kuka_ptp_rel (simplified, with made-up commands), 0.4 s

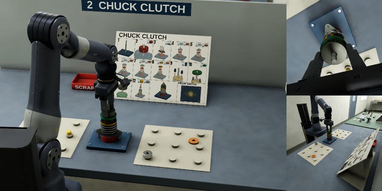R joints 25 22 95 0 63 80, 419 -163 139, 0 0 -100, -97 26 0, 50. Torso joints 491. Base. Camera -1091 -384 1012, 88 5 -47, 6 -100 0

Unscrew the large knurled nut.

PTP_REL {A1 -0.17, A2 0.02, A3 -0.06, A4 -0.08, A5 0.27, A6 -47.52}
GRIP(38.7)
